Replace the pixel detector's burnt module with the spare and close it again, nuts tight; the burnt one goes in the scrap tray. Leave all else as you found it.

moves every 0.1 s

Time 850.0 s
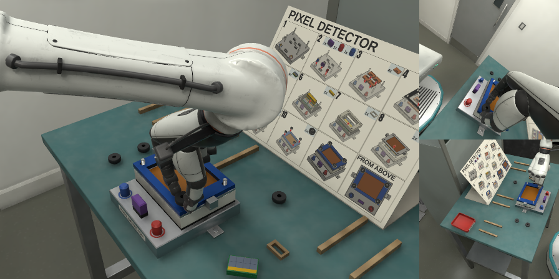C536 R487627389501600500441501581012t523544677i522590678m509564589r486561579l469559572e414541336

Rt499498499i500502499
Rt499498500i500503500
Rt499493500i500505500m500498504r500498505l501498505
Ri499504500m500497506l500498505
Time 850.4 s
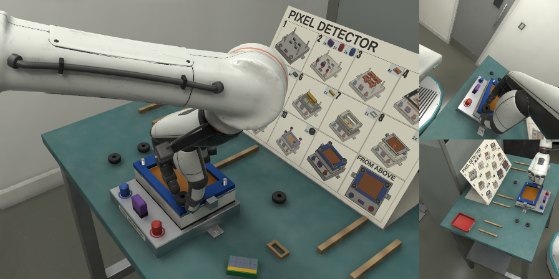C536 R487627389501600500441501581018t522539677i522594678m509562592r486560583l469557575e414541336

Rt499496500i499503500m500498511r500497509l501498508
Rm500500505r500499505
R499499499500505500500m500500503r500501505l501499506
R499499499500515500500m499500503r500500503l500500503
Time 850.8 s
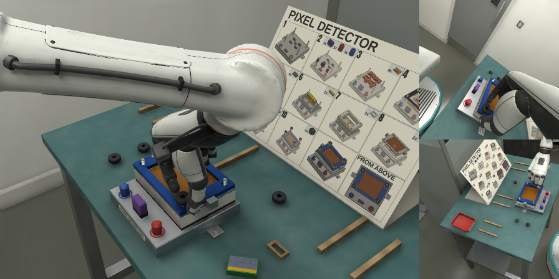C536 R487627389500600499446501584021t522536677i521596678m510561599r486559590l470556583e414541336

R499499499500527500500m499499504r500500503l500500502
R499499500500538499500m500500503r500499502l500500501
R499499500501542499500m500501503r500499502
R499498499501542499500
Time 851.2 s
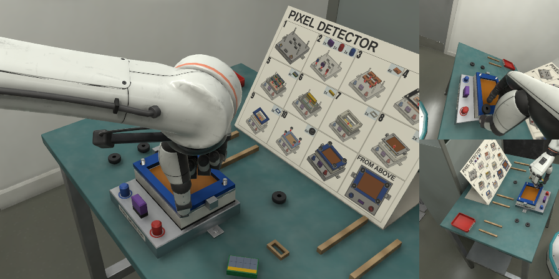C536 R487627389499600499499501600021t521536677i522597678m509561603r486557593l470556584e399540332

R499499499501540498500m500501502
R499499500501535498500m500501502
R499499500501529498500
R499499500500526498500
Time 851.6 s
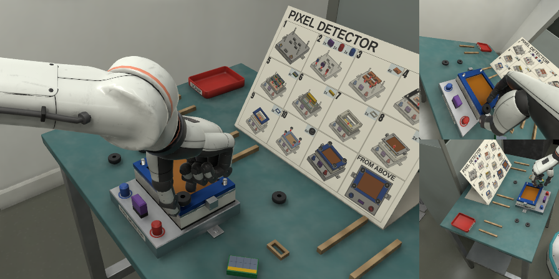C536 R487627389498600500548501588021t521536677i522597678m509561605r486557594l470556584e382542327

R499499500499526498500
R499499500500524498500
R500499500500522499500
R500499500500521499500
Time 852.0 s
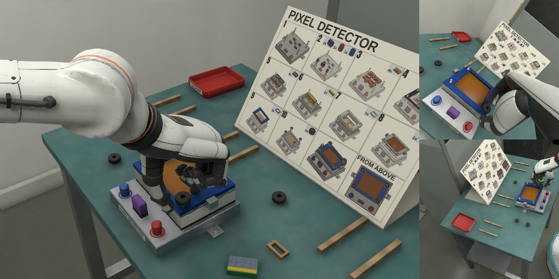C536 R487627389498600500576501565021t521536677i522597678m509562605r486557594l470556584e374544321

R500499500499520499500
R499499500499521499500
R500500500499521499500
R500500500500521499500
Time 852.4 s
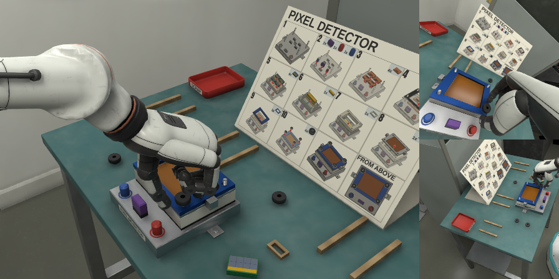C536 R487627389499600500593501538021t521536677i522597678m509562605r486557594l470556584e373546315

R500499501500521499500
R500500501499523500500
R500500500499526500500
R501500500499529500500
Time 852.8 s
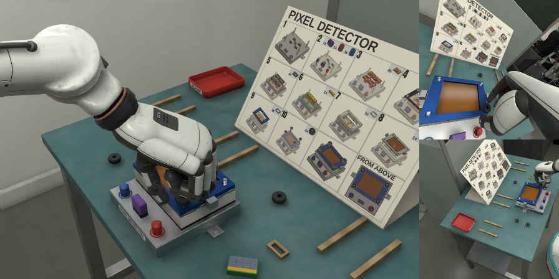C536 R487627389499600501600501500021t521536677i522597678m509562605r486557594l470556584e378545313

R501499501498533500500
R501500501498539500500
R501501501499545500500
R501501501499548501500
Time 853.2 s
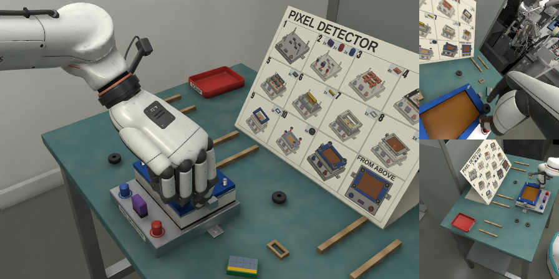C536 R487626389501600502581501442021t521536677i522597678m509562605r486557594l470556584e391541321

R500501500498549502500
R499501500498548502500
R500501501499545501500
R500502501499536501500
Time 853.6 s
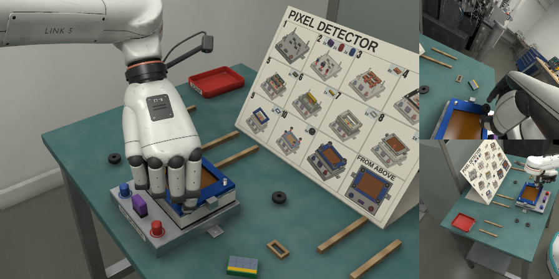C536 R487626389502600501525501403021t521536677i522597678m509562605r486557594l470556584e407540340

R500502500499524502500t500504500i500498500
R500501499500512502500t500505500i500497500
Rt500505500i500497500
Rt500505500i500496500
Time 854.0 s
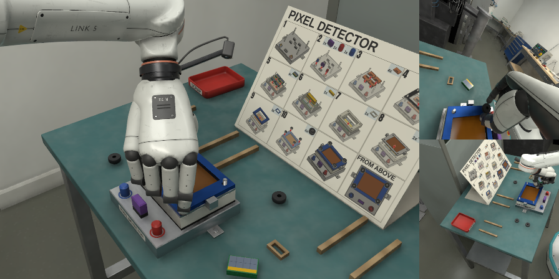C536 R487627389500600501509501400015t522542677i522594678m509562605r486557594l470556584e412541345

Rt500504500
Rt500504500i500496500
Rt500504500i500496500
Rt499500500i500496500
Rt500501500i499500500
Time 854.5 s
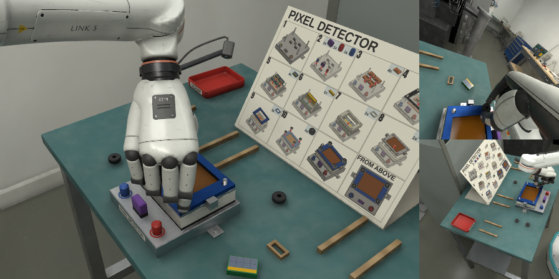C536 R487627389500600501509501400010t522545677i522590678m509562605r486557594l470556584e412542345

Rt500505498i500496499m500500498r500500499l501500499
Rt501510497i501493498m500499495r500500496l501500496
Rt500511497i501491497
R500499499500498500500m500500495r500500496l501501496
R500499499500492500500m500500495r500500496l501501496
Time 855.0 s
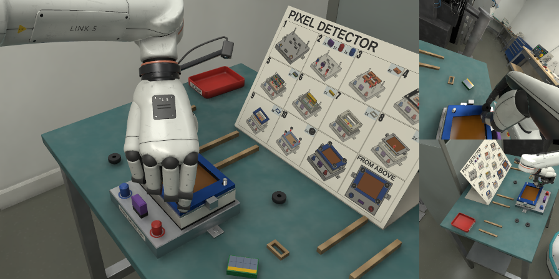C536 R487627389500600501512501401007t521546676i522589677m509561599r486557588l471556579e412541345

R499498499500485500500m500500496r500500496
R499499499500478500500m500500496r500501496l500501497
R500499499500472499500m500500496r500501496l500501497
R500498499500470499500m500500496r499501496l500501497
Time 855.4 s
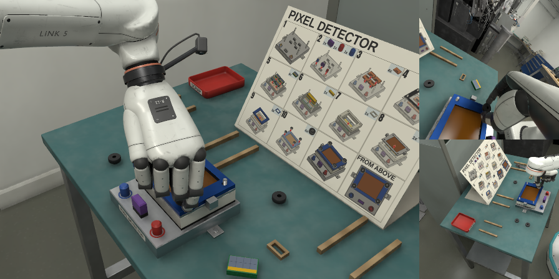C536 R487627389499600500546500411007t521546676i522589677m510561594r486558583l470558575e406540339

R499498499500470500500m500501496r499501497l500501497
R500498499500470500500
R500498499501470499500m500502498r500502498l499501499
R500498499501470499500
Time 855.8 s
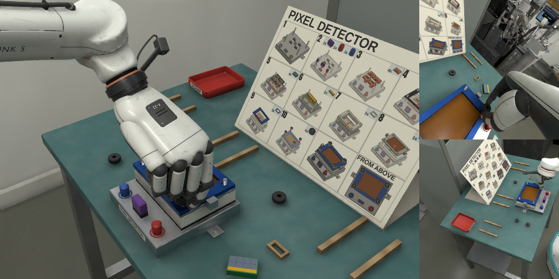C536 R487627389499600500581501441008t521546676i522589677m510563590r486559580l469559573e396540327

R500498499501470499500
R500498499501470499500t501510497m499500499r499502499
R500498499501470499500
R500498499501470499500
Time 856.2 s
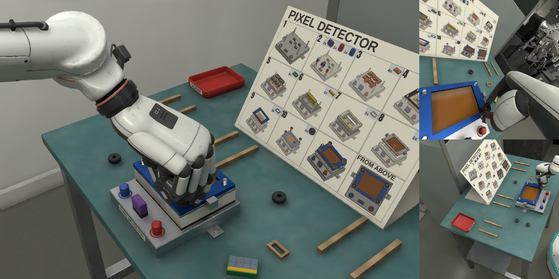C536 R487627389499600499599501483008t521547676i522589677m509564589r485561579l468559572e386542316

R500498500501471499500
R500498500501471499500
R500498499501472500500
R501498499502474500500
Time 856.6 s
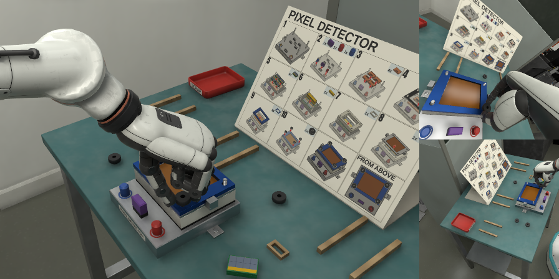C536 R487627389499600498596502526008t521547676i522590677m509564589r485561579l468559572e377545313

R501499500502477499500
R501498500501478499500
R501498500501479500500
R501499500501479500500
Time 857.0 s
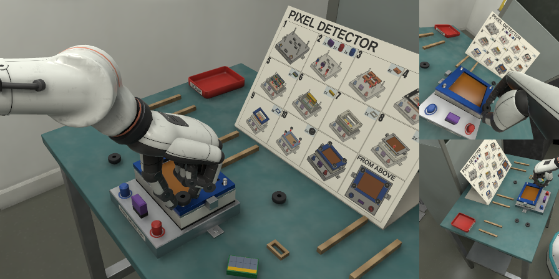C536 R487627389500600498582501557008t521547676i522589677m509564589r485561579l468559572e373545317

R500499500501479500500
R501498500501478501500
R501498500501477501500
R501498501501475501500
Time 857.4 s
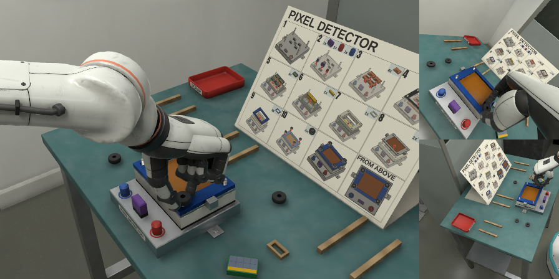C536 R487627389500600499557501582008t522546676i522589677m509564589r485561579l468559572e376544323

R500498501501473501500
R500499501501472501500
R500499501501471501500
R500499501500471501500
